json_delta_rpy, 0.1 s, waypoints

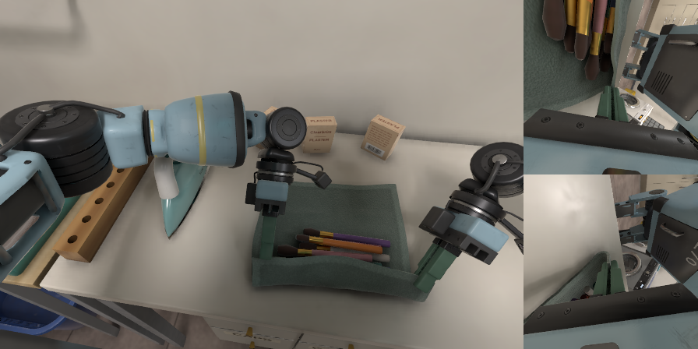R 379 -220 862, -65 43 -63, -69 0 72, 3. L 390 32 866, -75 0 -66, -66 0 75, 2. Base. Head 9 49. Camera 201 12 1279, 65 10 -75, 15 -99 0

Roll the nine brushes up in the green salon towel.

{"right": {"position": {"x": 3.0, "y": -0.6, "z": 6.3}, "rotation": {"roll": 0.0, "pitch": -0.2, "yaw": 0.0}, "grip": 0.00}, "left": {"position": {"x": 1.9, "y": -0.1, "z": 9.2}, "rotation": {"roll": -0.3, "pitch": -1.8, "yaw": 0.0}, "grip": 0.04}, "base": {"forward": 0.0, "left": 0.4, "turn_left": 0.0}, "head": {"pan": 0.2, "tilt": 0.0}}
